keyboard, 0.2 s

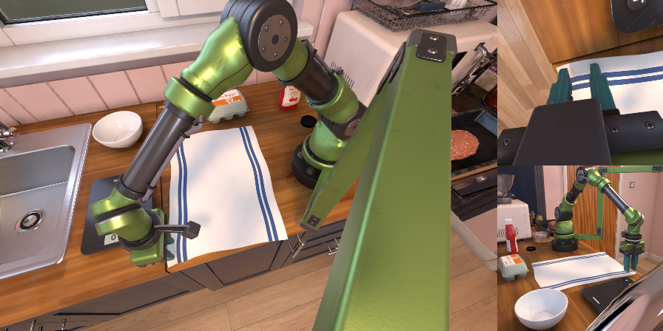R -191 504 122, 0 100 1, -21 -1 98, 26. Camera 537, 0 81 58, 100 0 0

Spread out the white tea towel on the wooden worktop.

> d2 f5 s3
